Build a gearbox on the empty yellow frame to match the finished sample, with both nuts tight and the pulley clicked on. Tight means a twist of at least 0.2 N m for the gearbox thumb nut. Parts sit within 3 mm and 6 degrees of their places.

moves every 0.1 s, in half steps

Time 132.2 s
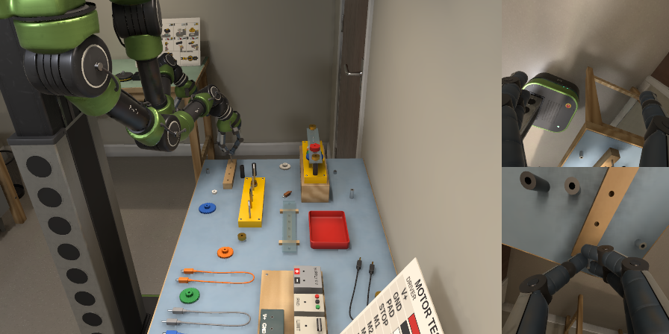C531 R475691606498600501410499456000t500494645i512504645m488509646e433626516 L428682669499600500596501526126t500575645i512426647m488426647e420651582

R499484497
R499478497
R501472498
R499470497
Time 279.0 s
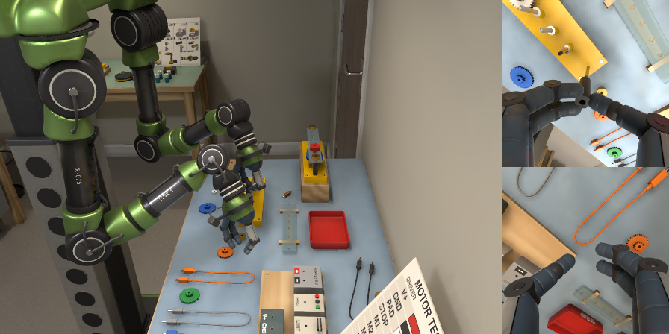C531 R488681463500600500427500569024t500479646i512520646m488520646e400659449 L492678520494600504563507423005t500511630i512490630m488489631e416660566

L497500501496500498500
hold
hold
hold
L498500499t500496497i500502499m500504497
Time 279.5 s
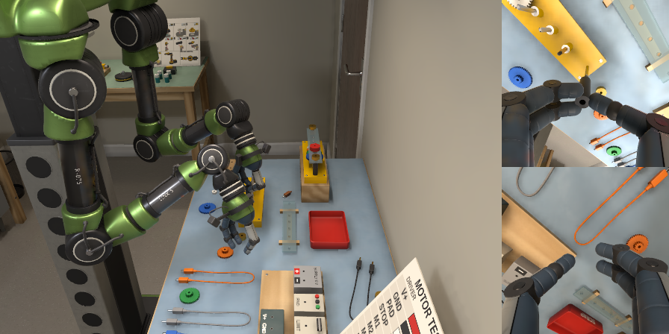C531 R488681463500600500427500569024t500479646i512520646m488520646e400659449 L492678520494600502563506423005t500511630i512490630m488489631e415660567

L498502499
hold
hold
L498500499
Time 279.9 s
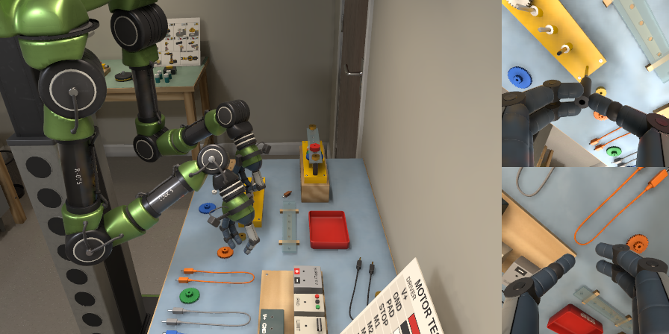C531 R488681463500600500427500569024t500479646i512520646m488520646e400659449 L492678520494600503563506423005t500511629i512489630m488489630e415660567

hold
hold
L499500502
hold
hold
hold
L497500501
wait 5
L497500501
L497502501
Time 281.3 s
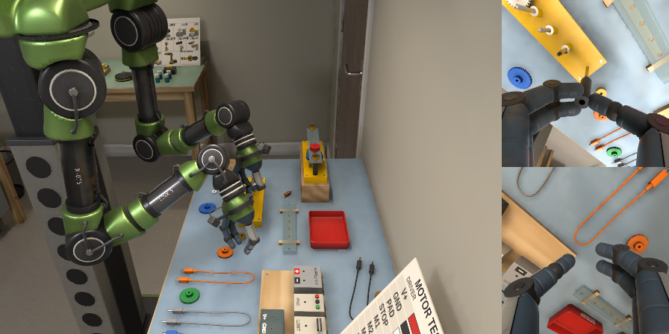C531 R488681463500600500427500569024t500479646i512520646m488520646e400659449 L492679520494600503563506423005t500511629i512489630m488489630e415660567

L497504501
L497506501
hold
hold
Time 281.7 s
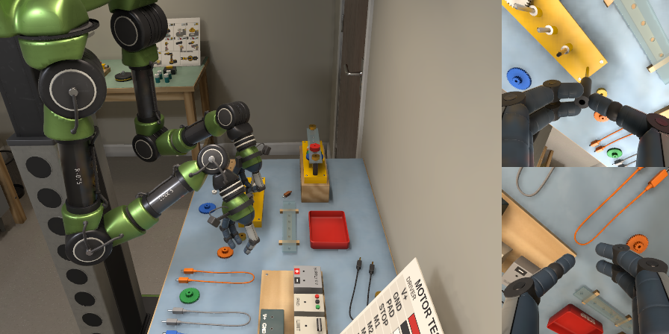C531 R488681463500600500427500569024t500479646i512520646m488520646e400659449 L492679520494600503563506423005t500511629i512489630m488489630e414660567

hold
L498504499502500501500
L499506497504500500500
L499508497506500501500
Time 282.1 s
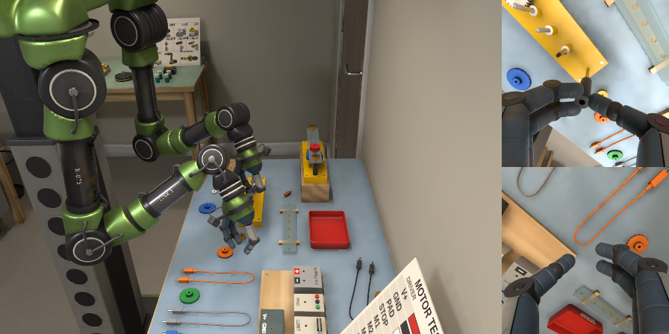C531 R488681463500600500427500569024t500479646i512520646m488520646e400659449 L492680520494600504563507423005t500511629i512489630m488489630e414660567

L499508497508500501500
L499508497
L500508500
L500508500
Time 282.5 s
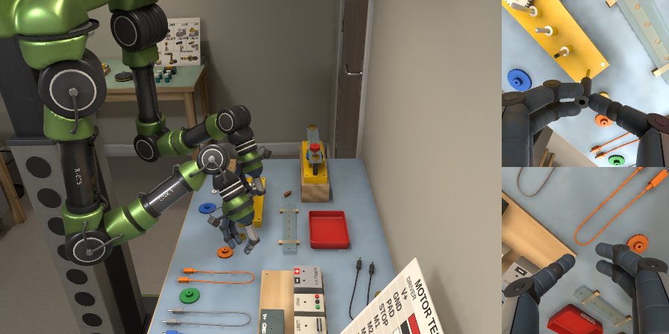C531 R488681463500600500427500569024t500479646i512520646m488520646e400659449 L492682520493600507563510423005t500511629i512489630m488489630e415660567

hold
L497504501
hold
hold
hold
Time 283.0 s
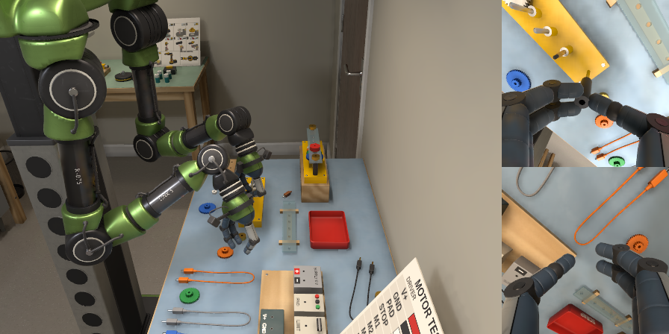C531 R488681463500600500427500569024t500479646i512520646m488520646e400659449 L492683520493600507563510423005t500511629i512489630m488489630e415660567

hold
L498500499
hold
L498502499
L498504499
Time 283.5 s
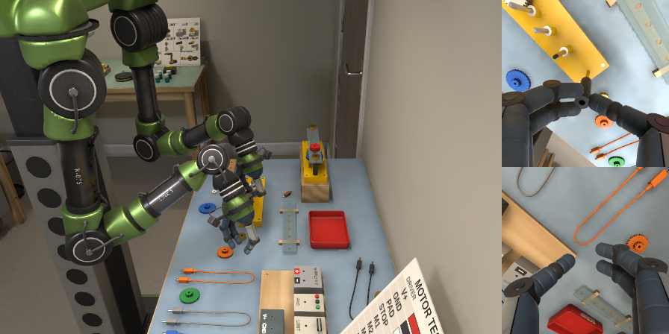C531 R488681463500600500427500569024t500479646i512520646m488520646e400659449 L492683520493600507563510423005t500511629i512489630m488489630e415660567

L498506499
L498508499
L498500499
L497498501
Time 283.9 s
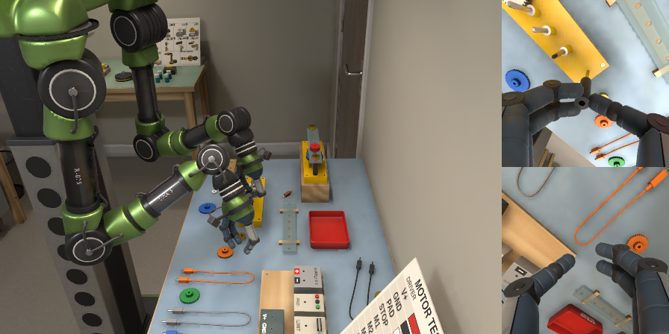C531 R488681463500600500427500569024t500479646i512520646m488520646e400659449 L492683520493600507563510423005t500511629i512489630m488489630e415660567

hold
hold
hold
hold
